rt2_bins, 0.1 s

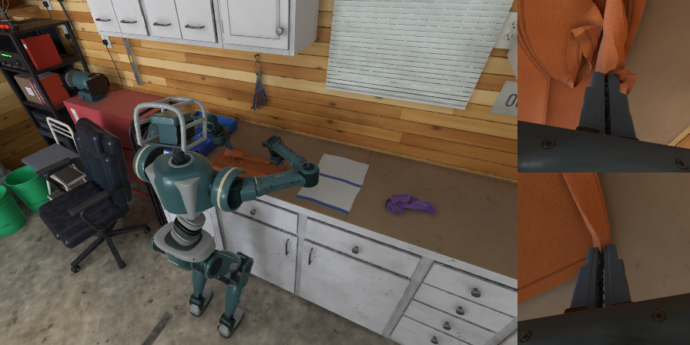R 516 -220 45, 43 0 -90, 90 -1 43, 4. L 474 78 95, 34 -23 -91, 94 1 34, 2. Base. Camera -614 -732 984, 67 39 -63, 47 -88 -5

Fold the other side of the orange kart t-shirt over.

0 127 128 126 127 124 128 255 121 128 123 130 126 128 255 128 128 128
